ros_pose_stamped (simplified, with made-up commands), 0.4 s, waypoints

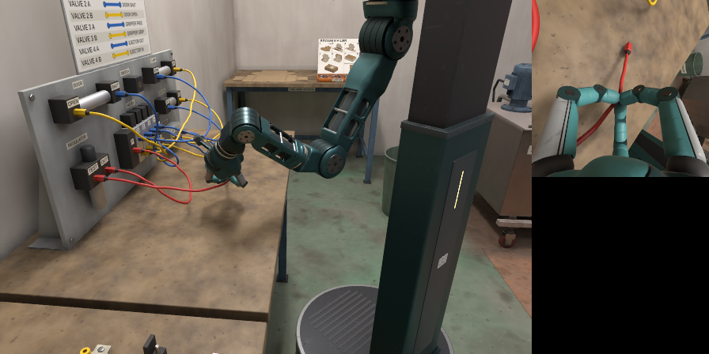R 288 359 859, 48 -44 -76, -41 -88 25, 2, tips 0 -11 136, 6 4 135, -9 5 136. Base. Camera -510 860 1290, 71 -56 -42, -62 -78 -2
pose: {position: {x: 0.2881, y: 0.3592, z: 0.8590}, orientation: {x: 0.924, y: -0.164, z: 0.291, w: 0.186}}
gripper: {position: 0.0019}
thumb: {thumb_x: 0.0000, thumb_y: -0.0106, thumb_z: 0.1359}
index: {index_x: 0.0063, index_y: 0.0036, index_z: 0.1348}
middle: {middle_x: -0.0086, middle_y: 0.0050, middle_z: 0.1363}
base: {forward: 0.0000, left: 0.0000, turn_left: 0.000}

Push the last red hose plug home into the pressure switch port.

pose: {position: {x: 0.2799, y: 0.3650, z: 0.8213}, orientation: {x: 0.926, y: -0.159, z: 0.286, w: 0.189}}
gripper: {position: 0.0000}
thumb: {thumb_x: 0.0000, thumb_y: -0.0040, thumb_z: 0.1320}
index: {index_x: 0.0006, index_y: 0.0004, index_z: 0.1295}
middle: {middle_x: 0.0003, middle_y: 0.0000, middle_z: 0.1293}
base: {forward: 0.0001, left: 0.0000, turn_left: 0.000}
